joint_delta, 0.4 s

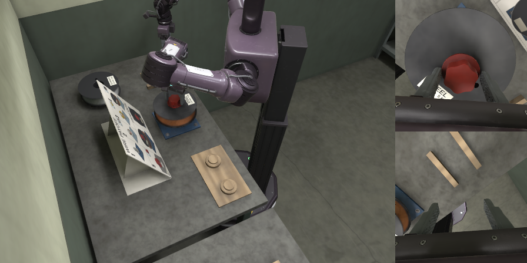R joints -32 137 36 118 -65 30 154, 432 -249 222, 0 0 -100, -4 -100 0, 75. L joints 119 21 -113 125 -65 15 85, 347 46 143, 0 -1 -100, 96 -29 0, 66. Torso joints 746. Base. Camera 127 1063 1173, 7 -63 -77, -99 -12 1

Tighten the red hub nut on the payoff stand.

R502500501500498502499500 L467510535496458487968500 T498 B500500500
